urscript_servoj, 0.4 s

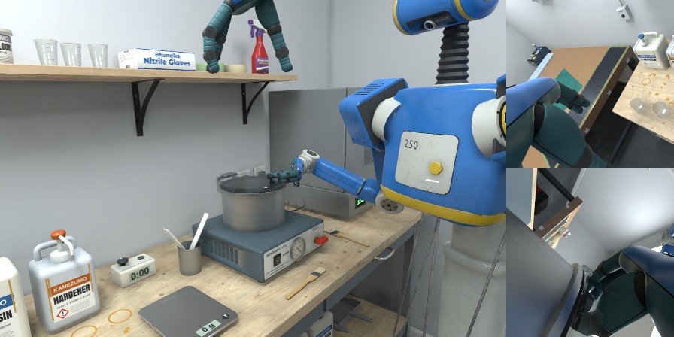R joints -28 9 53 128 116 -80 -154, 335 -403 291, 100 -2 0, 2 100 0, 30, tips 15 24 125, 21 69 125, 4 69 125. L joints 112 56 -68 85 86 -91 54, 604 99 598, 0 0 -100, -100 0 0, 96, tips 15 12 123, 21 -106 124, 4 -106 125. Torso joints 797. Base. Camera 795 573 549, -36 -91 -21, -93 38 -4
servoj([-0.4868, 0.1496, 0.9202, 2.2269, 2.0195, -1.3948, -2.6960]) # right
rq_move(176) # right
set_thumb([0.015, 0.024, 0.125]) # right
set_index([0.021, 0.069, 0.125]) # right
set_middle([0.004, 0.069, 0.125]) # right
servoj([1.9559, 0.9848, -1.1815, 1.4911, 1.5080, -1.5931, 0.9432]) # left
rq_move(0) # left
set_thumb([0.015, 0.012, 0.123]) # left
set_index([0.021, -0.106, 0.124]) # left
set_middle([0.004, -0.106, 0.125]) # left
set_torso([0.797])
set_base([0.000, 0.000, 0.0000])

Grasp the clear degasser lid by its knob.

servoj([-0.4852, 0.1504, 0.9191, 2.2241, 2.0185, -1.3950, -2.6974]) # right
rq_move(203) # right
set_thumb([0.016, 0.033, 0.123]) # right
set_index([0.021, 0.064, 0.124]) # right
set_middle([0.004, 0.064, 0.125]) # right
servoj([1.9563, 0.9837, -1.1817, 1.4905, 1.5078, -1.5934, 0.9436]) # left
set_base([0.000, 0.000, 0.0002])
